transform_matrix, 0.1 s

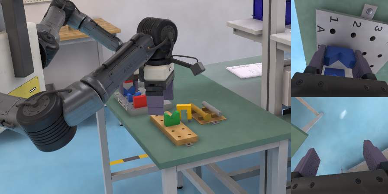R 576 -159 305, 0 0 -100, 0 -100 0, 94. L 218 633 53, 0 0 -100, 81 58 0, 56. Base. Camera 846 -1174 699, -27 90 -34, 96 27 -7
right matrix: 1.000 0.000 0.000 0.576 0.000 -1.000 0.000 -0.159 0.000 0.000 -1.000 0.305; gripper: 0.094
left matrix: -0.581 0.814 -0.002 0.218 0.814 0.581 0.001 0.633 0.002 -0.002 -1.000 0.053; gripper: 0.056
base: 0.000 0.000 0.000

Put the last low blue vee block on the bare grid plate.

left matrix: -0.581 0.814 -0.002 0.217 0.814 0.581 0.001 0.633 0.002 -0.001 -1.000 0.047; gripper: 0.044
